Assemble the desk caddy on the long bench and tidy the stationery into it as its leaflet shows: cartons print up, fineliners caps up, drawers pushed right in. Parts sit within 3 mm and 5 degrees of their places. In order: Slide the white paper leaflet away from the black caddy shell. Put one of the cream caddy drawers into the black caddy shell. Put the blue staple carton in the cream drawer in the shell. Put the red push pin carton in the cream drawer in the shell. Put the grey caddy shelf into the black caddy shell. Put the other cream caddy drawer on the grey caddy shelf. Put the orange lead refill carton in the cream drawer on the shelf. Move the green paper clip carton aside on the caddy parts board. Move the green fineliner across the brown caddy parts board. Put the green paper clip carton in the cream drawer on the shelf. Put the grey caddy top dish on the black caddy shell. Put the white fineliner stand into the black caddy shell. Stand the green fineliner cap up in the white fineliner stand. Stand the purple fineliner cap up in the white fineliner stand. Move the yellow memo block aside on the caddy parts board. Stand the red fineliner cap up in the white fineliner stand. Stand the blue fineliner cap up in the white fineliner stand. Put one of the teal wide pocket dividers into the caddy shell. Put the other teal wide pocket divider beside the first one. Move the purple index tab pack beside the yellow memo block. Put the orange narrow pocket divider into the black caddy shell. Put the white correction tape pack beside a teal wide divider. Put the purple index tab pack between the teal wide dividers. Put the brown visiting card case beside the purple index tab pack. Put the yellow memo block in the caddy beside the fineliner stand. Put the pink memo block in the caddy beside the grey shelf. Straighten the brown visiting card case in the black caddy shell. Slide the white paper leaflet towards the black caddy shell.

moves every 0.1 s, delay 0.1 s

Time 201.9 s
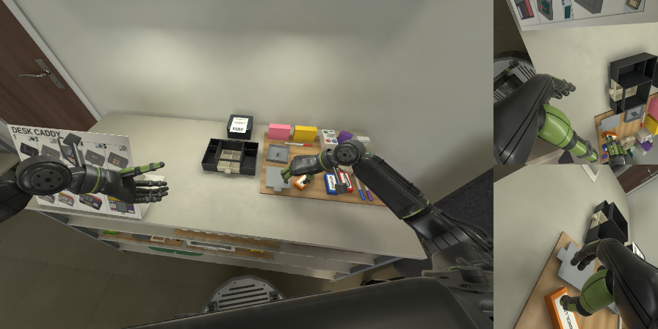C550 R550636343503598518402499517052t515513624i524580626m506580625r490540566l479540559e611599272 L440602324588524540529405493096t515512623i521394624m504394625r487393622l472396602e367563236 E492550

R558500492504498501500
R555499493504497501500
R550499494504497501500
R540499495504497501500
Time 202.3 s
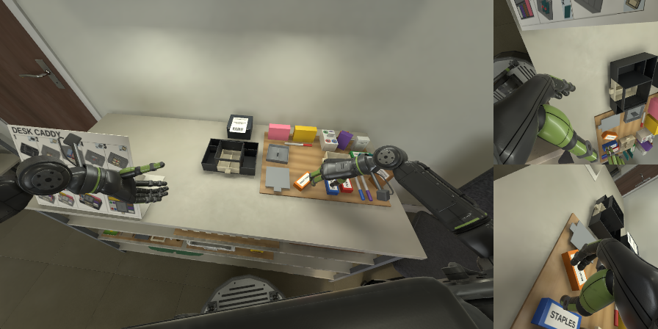C550 R575636340499597524401496514052t515513624i524580626m506580625r490540566l479540559e622589259 L440603324588524540529405493096t515512623i521394624m504394625r487393622l472396602e367563237 E492550

R529498495504498500500
R515498497
R504499498
hold
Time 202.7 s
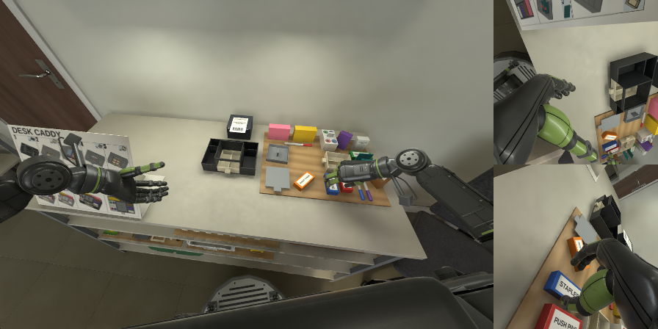C550 R586636339498596528401495511052t515513624i524580626m506580625r490540566l479540559e625585254 L439603325588524540529405493096t515512623i521394624m504394625r487393622l472396602e367563237 E492550

hold
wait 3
R499500499
hold
R499499499
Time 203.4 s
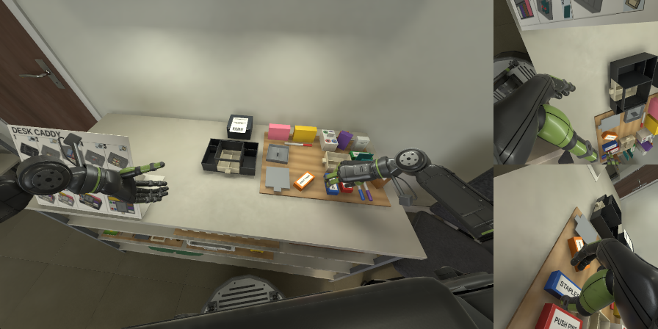C550 R586636339498596528401495512052t515513624i524580626m506580625r490540566l479540559e625585254 L440603324588524540529405493096t515512623i521394624m504394625r487393622l472396602e367563237 E492550

hold
hold
R500502501500499500500
R500506503
R500513503
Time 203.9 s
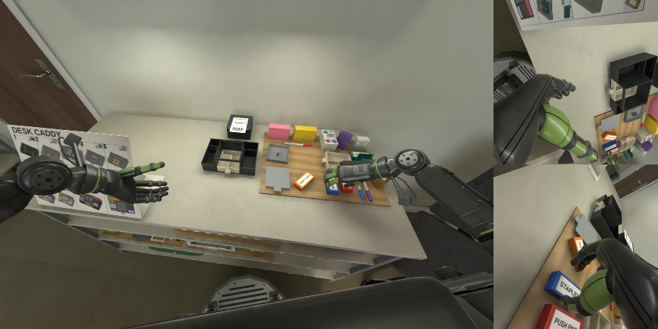C550 R586637339498596528401495511052t515513624i524580626m506580625r490540566l479540559e624586255 L440603325588524540529405493096t515512623i521394624m504394625r487393622l472396602e367563237 E492550

R500518501
R500518499
R501514499
R501508499
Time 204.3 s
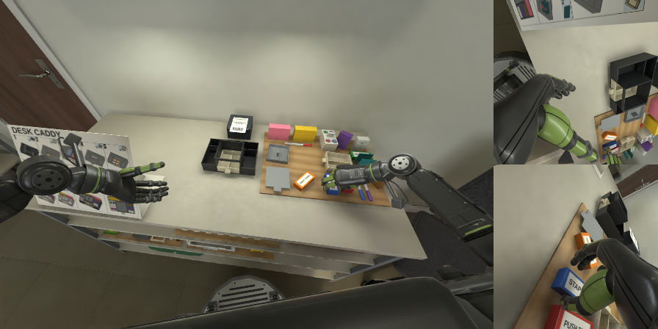C550 R586644340498596528401495511052t515514624i524580626m506580625r490540566l479540559e623589255 L440603324588524540529405493096t515512623i521394624m504394625r487393622l472396602e367563237 E492550

hold
hold
Rt500506500i500495500m500495500
hold
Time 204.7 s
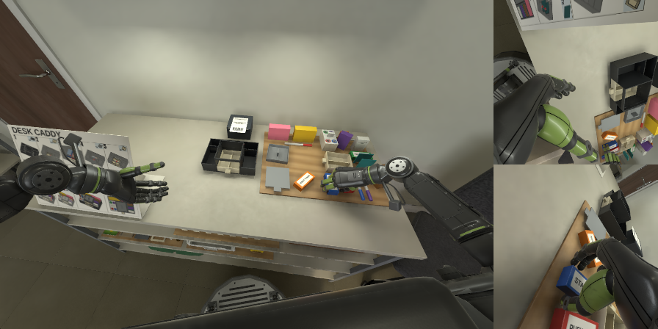C550 R586646340498596528401495511052t515514624i524580626m506580625r490540566l479540559e622591255 L440603324588524540529405493096t515512623i521394624m504394625r487393622l472396602e367563237 E492550

Rt500506500i500495500m500495500
Rt500504500i500494500m500495500
Rt500504500i500494500m500495500
Rt500504500i500494500m500495500
